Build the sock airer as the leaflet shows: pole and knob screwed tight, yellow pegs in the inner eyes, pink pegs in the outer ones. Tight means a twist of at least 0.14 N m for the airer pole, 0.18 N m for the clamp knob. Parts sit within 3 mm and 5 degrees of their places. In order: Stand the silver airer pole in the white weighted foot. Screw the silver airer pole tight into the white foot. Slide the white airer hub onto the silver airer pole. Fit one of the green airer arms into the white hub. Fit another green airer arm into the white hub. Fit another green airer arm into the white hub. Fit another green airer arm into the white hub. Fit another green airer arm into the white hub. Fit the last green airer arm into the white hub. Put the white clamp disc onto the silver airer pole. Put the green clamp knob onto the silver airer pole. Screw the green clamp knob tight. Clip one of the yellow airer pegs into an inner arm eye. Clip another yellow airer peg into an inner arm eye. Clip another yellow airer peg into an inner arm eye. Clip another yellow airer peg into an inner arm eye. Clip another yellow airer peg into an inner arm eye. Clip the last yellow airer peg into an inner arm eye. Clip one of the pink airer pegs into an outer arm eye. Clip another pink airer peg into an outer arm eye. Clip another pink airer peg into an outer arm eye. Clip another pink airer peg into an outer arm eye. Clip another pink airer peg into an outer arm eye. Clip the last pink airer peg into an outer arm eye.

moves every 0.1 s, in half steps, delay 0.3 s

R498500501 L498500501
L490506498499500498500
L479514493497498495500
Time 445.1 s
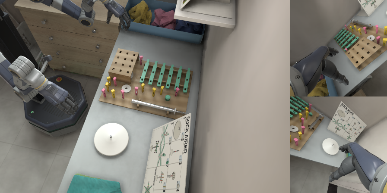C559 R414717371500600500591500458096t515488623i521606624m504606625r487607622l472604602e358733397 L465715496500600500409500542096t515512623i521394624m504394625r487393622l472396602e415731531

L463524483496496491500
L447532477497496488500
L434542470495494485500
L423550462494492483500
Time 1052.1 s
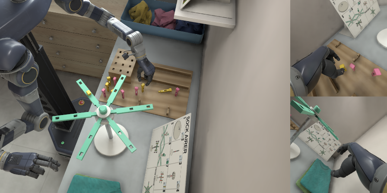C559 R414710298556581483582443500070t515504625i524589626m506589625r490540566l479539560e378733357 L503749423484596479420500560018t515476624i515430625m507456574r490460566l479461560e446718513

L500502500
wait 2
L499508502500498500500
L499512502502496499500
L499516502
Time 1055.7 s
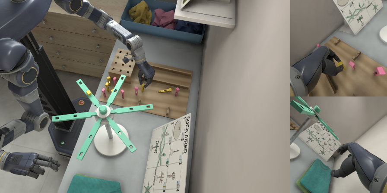C559 R414710298556581483582443500070t515504625i524589626m506589625r490540566l479539560e378733357 L503756423485597479419500558003t515466624i516441626m507456568r490460560l479461555e443720511

L498476501
L499476502
L499480502e512490507
L498490501
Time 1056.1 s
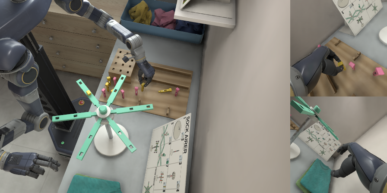C559 R414710298556581483582443500070t515504625i524589626m506589625r490540566l479539560e378733357 L503753423485597479419500559003t515467624i516441626m507456565r490459558l479460553e444719511

hold
hold
L500486500
L500468500
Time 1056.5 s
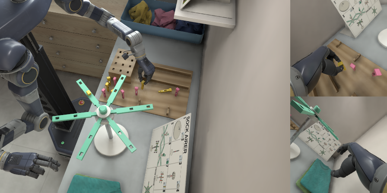C559 R414710298556581483582443500070t515504625i524589626m506589625r490540566l479539560e378733357 L503749423485597479419500558004t515467624i516441626m507455564r490458558l479460553e446718512

L499450498
L497432497500498500500
L493418496499496498500e541470505
L488412495499494498500
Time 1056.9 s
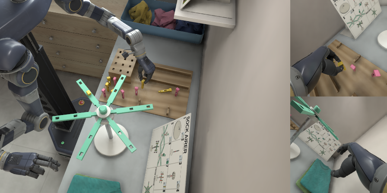C559 R414710298556581483582443500070t515504625i524589626m506589625r490540566l479539560e378733357 L503745423485597479419500558004t515467624i516441626m507455564r490458558l479460553e448717513

L486410494500492500500
L483408490498490501500e554456491
L483408484498490499500
L482408482499488498500
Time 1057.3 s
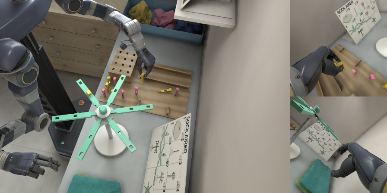C559 R414710298556581483582443500070t515504625i524589626m506589625r490540566l479539560e378733357 L502727422487597479417501556004t515467624i516441626m507455564r490458558l479460553e456711513

L480408481499488498500e564436471
L477410480499488498500
L468414476499488498500
L461418474499490498500
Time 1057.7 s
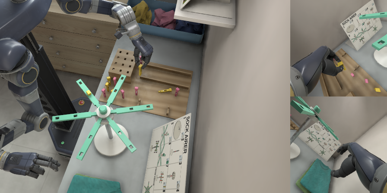C559 R414710298556581483582443500070t515504625i524589626m506589625r490540566l479539560e378733357 L498706419489597477413502549004t515467624i516441626m507455564r490458558l479460553e469701509

L453424468499490498500e549408454
L446430464498492501500e541378463
L440438457500492500500e531358464
L435444450500494500500e516356456
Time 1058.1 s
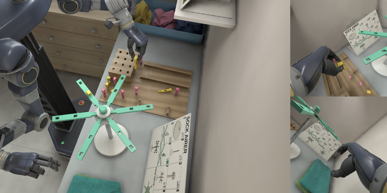C559 R414710298556581483582443500070t515504625i524589626m506589625r490540566l479539560e378733357 L492687414493597475409504541004t515467624i516441626m507455564r490458558l479460553e482685500

L438454439498494501500e505376438
L442468429498496501500
L448480421500498500500
L453488416e491458398
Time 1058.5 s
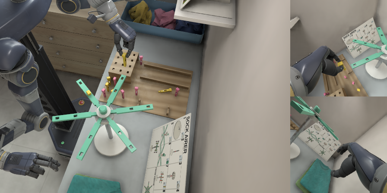C559 R414710298556581483582443500070t515504625i524589626m506589625r490540566l479539560e378733358 L479672404495597475407505535004t515467624i516441626m507455564r490458558l479460553e489656491

L456494415
L457498417
L459500416e474482410
L462500411
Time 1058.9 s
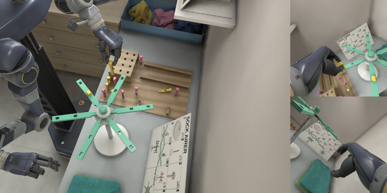C559 R414710298556581483582443500070t515504625i524589626m506589625r490540566l479539560e378733357 L468666387496597475406505533004t515467624i516441626m507455564r490458558l479460553e488641470

L463502409
L465504408
L474510410498500499500
L482516409
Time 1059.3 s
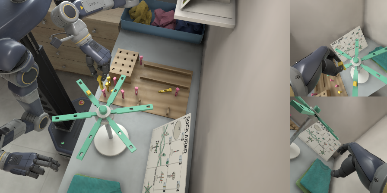C559 R414710298556581483582443500070t515504625i524589626m506589625r490540566l479539560e378733358 L459665367496597475406504533004t515467624i516441626m507455564r490458558l479460553e482637449

L488522410
L493530410
L495536420e458518448
L497538432
